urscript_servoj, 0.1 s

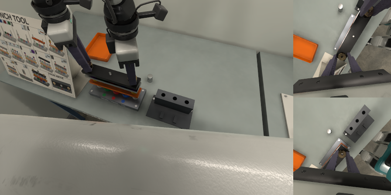R joints 122 -6 -116 88 -53 66 153, 388 79 172, 0 0 -100, -97 -26 0, 31. L joints 125 50 -126 109 -71 76 161, 436 257 171, 0 0 -100, -93 -37 0, 43. Torso joints 409. Base. Head 5 62. Camera 134 6 508, 47 4 -88, 9 -100 0
servoj([2.1377, -0.1035, -2.0311, 1.5310, -0.9239, 1.1536, 2.6680]) # right
rq_move(193) # right
servoj([2.1793, 0.8714, -2.1957, 1.8955, -1.2470, 1.3298, 2.8172]) # left
rq_move(169) # left
set_torso([0.409])
set_base([0.000, 0.000, 0.0000])
set_head([0.0869, 1.0833])

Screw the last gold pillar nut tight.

servoj([2.1396, -0.1038, -2.0352, 1.5336, -0.9222, 1.1509, 2.6838]) # right
rq_move(213) # right
set_base([0.000, 0.000, 0.0002])
